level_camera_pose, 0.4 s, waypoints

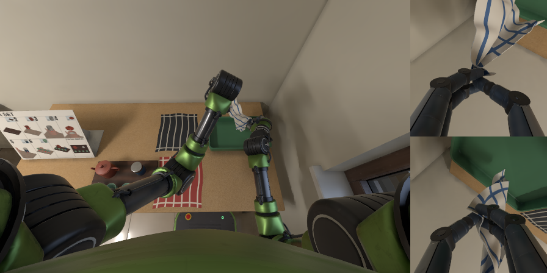R 241 669 458, -2 68 73, -73 49 -48, 0, tips 0 -3 146, 12 3 147, -12 4 147. L 106 520 525, 45 58 68, -82 57 5, 0, tips 0 0 140, 12 -1 143, -12 -1 143. Base. Camera 1655, 0 88 48, 100 0 0
R560667365498568573427549452000t500500500i500500500m500500500 L526630381545558568418557505000t500500500i500500500m500500500 B500500500

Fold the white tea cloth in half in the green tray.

R569662366499577564440550438000t500531478i500476486m500476486 L524636377555553565436576493000t500484490i500515491m500514492
